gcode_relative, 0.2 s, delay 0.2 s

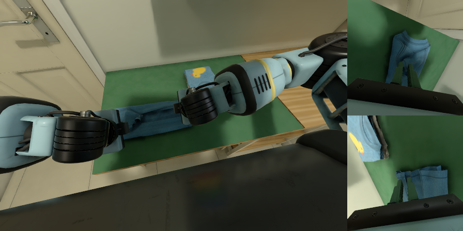R 480 -103 44, 60 0 -80, -80 0 -60, 12. L 421 128 57, 50 0 -86, 86 0 50, 13. Base. Camera 212 -14 431, 51 -11 -85, -20 -98 0

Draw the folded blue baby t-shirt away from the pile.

T1 G91 G1 X-4.1 Y-3.7 Z10.0 A0.1 B7.2 C0.0 S12.2
T2 G91 G1 X-0.3 Y3.9 Z9.9 A-0.2 B5.5 C0.0 S13.2
